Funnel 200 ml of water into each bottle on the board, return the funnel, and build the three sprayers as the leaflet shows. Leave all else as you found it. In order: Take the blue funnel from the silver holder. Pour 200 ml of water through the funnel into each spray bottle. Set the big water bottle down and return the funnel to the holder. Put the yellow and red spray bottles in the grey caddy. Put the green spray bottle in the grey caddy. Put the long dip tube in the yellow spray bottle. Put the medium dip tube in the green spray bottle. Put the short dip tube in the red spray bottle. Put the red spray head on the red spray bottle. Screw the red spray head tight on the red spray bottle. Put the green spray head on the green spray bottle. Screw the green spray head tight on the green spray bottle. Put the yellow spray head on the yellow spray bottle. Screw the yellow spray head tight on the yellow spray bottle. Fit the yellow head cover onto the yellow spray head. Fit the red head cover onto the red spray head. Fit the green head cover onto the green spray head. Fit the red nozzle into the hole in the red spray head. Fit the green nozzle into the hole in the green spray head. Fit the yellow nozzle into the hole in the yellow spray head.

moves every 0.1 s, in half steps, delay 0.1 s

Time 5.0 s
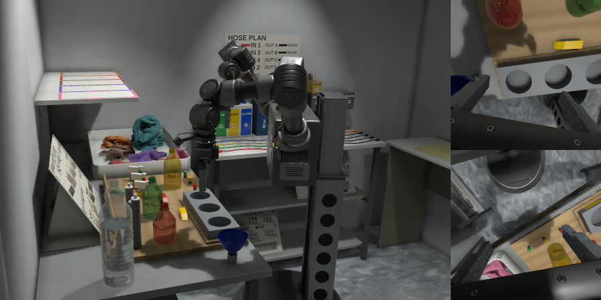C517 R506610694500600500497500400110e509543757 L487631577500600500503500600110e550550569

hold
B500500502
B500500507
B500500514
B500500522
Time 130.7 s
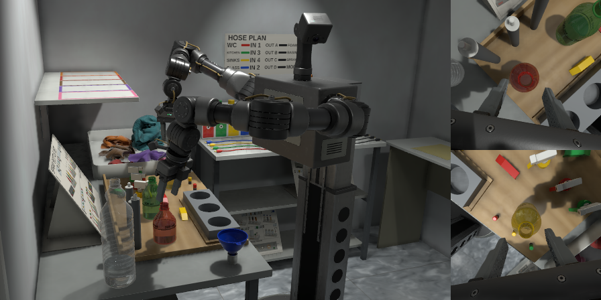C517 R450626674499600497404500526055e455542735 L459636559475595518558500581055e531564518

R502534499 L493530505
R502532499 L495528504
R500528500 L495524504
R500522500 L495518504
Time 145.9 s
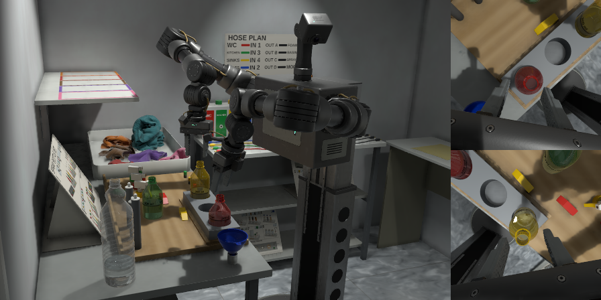C517 R477623626499600496404500529054e451527678 L499631571474595517558501582053e545556506

R440500462498508501500 L438470469500496500500
R434504458498508501500 L431472467500496500495
R432504456499508503500 L429472468500496500496e486482515
R431504454499508503500 L429476466500496500500e485482518
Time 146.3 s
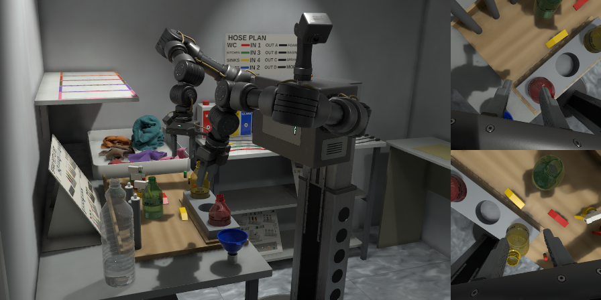C517 R465623618499600495406501534054e451529677 L486625564474595517556500583042e545553508

R433504454499508503500 L430478463500496500500
R435506453498508501500 L432478464500496500500
R438506456498508501500 L430474465500496500495
R445510464497508503500 L431476467
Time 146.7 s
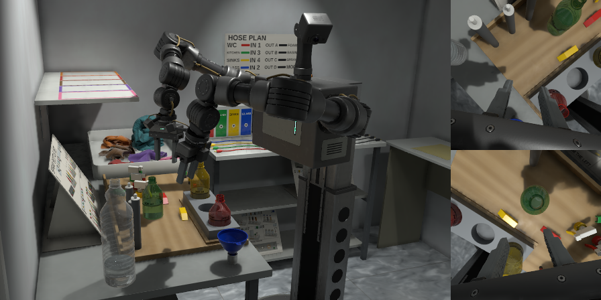C517 R449624608498600495408501540054e450533670 L470620556475595517554499584037e540549513

R456516471497506503500 L434480468499496503500
R467522480499504503500 L437486471499496503500
R478524485 L440492474
R486528490500502500500 L443500478500498500500
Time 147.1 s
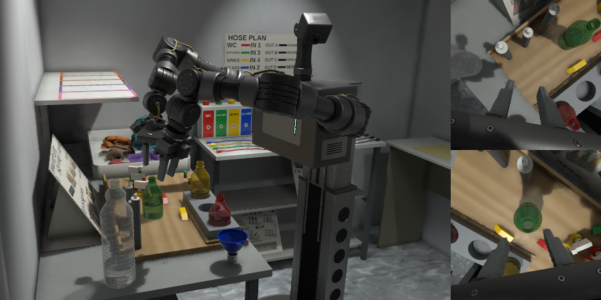C517 R443627604497600494410500543054e449536666 L459617551474595516552500585037e535548518

R492532496 L451506481500498500503
R498536501 L456514488
R501534502 L459520491
R502532499e496514495 L464524494499500503495
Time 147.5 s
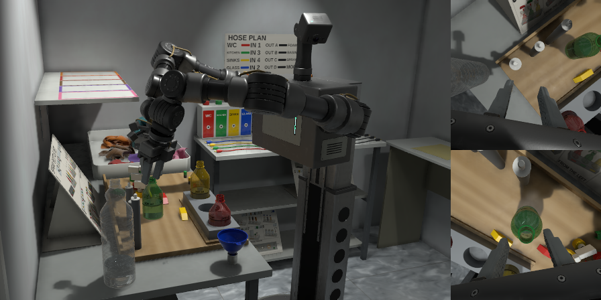C517 R441635603497600494410500543054e448541664 L448619547474595516551499586040e527550527

R501530497 L466524495
R501524497 L473518495
R502520499 L477514495
R501512502 L487508498
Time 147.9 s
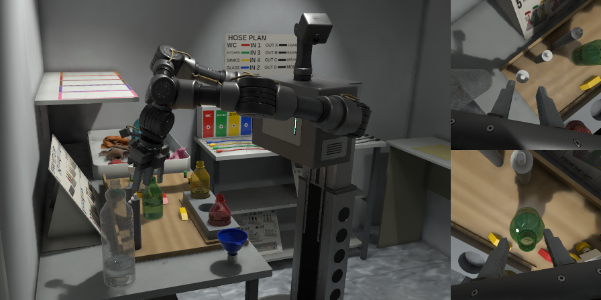C517 R441640602497600494410500543054e447544663 L442623546474595516551500586035e523553531

R501508502 L492506501
L497502499
hold
hold
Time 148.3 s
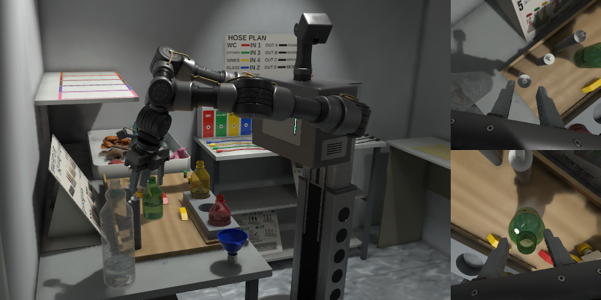C517 R441641603497600494410500543054e447545662 L441624546473595516551500586035e521554534

hold
hold
R500500500498500501494
hold
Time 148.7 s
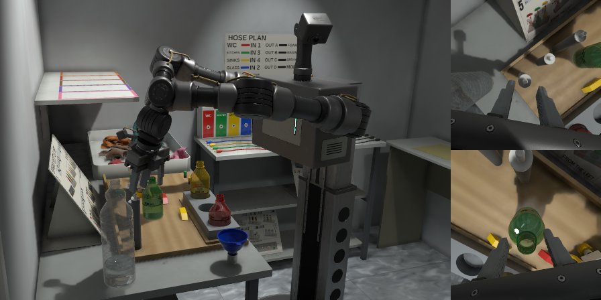C517 R441641603497600494410500543054e447545663 L441624546473595516551500586035e521554534

R503500501500500500500
R503500501500500500494
hold
R500500500500500500494
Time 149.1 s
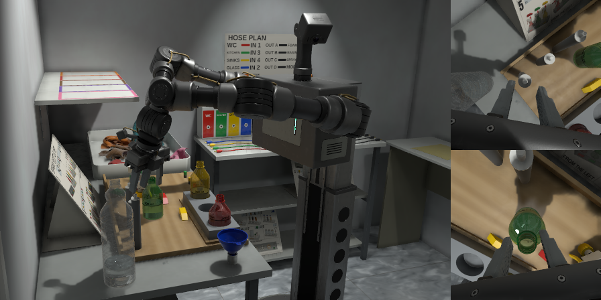C517 R442641603497600493410500543043e447545663 L441624546473595516551500586035e521554534

hold
R500500500500500500494
hold
R500498500500500500494
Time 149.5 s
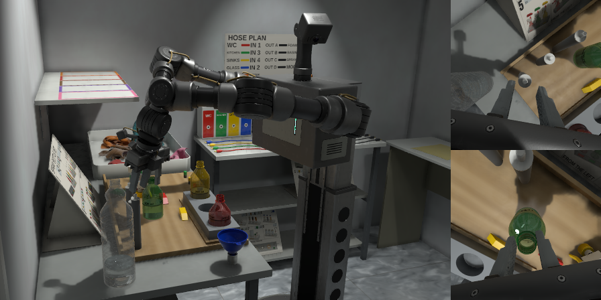C517 R441641603497600493410500543031e447545663 L441624546473595516551500586035e521554534

hold
R500500500500500500494
hold
R500500500500500500494
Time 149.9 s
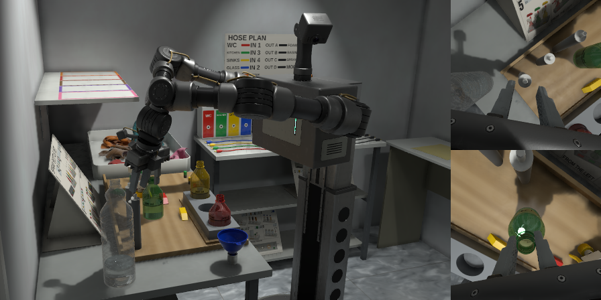C517 R441641603497600493410500543027e447545663 L441624546473595516551500586035e521554534

hold
hold
R500498500
R500494500
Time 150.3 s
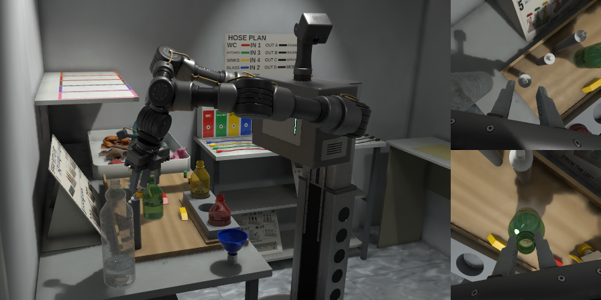C517 R441641603497600493410500543027e447545663 L441624546473595516551500586035e521554534

R500490500
R500484500
R503476501
R503472501
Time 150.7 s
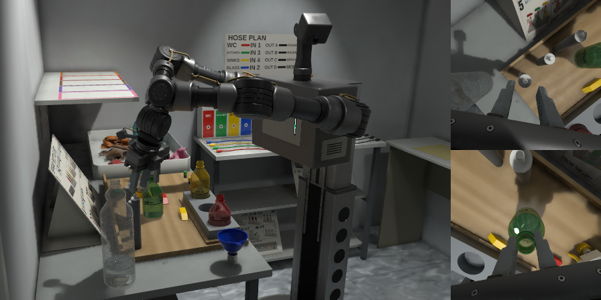C517 R441639603497600494410500543027e447544663 L441624546473595516551500586035e521554534

R504466501
R509466501
R517464500
R525468500
